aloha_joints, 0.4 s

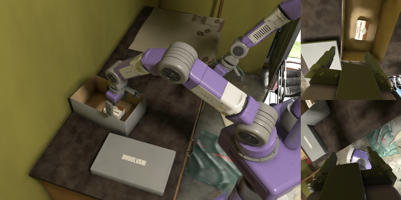R joints -39 35 -8 124 -6 13 15, 367 83 215, 17 33 -93, 39 -89 -24, 94. L joints 31 37 -6 83 -13 40 2, 479 490 169, 18 3 -98, 50 -87 6, 94. Torso joints 280. Camera -306 718 1082, 60 -30 -74, -45 -90 0
[0.542, 0.652, -0.103, 1.443, -0.223, 0.690, 0.028, 1.00, -0.679, 0.608, -0.138, 2.172, -0.104, 0.225, 0.259, 1.00, 0.280]

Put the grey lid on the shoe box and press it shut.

[0.855, 0.422, 0.033, 1.809, -0.110, 0.569, -0.368, 1.00, -0.699, 0.779, 0.008, 2.200, -0.120, -0.117, 0.205, 1.00, 0.280]
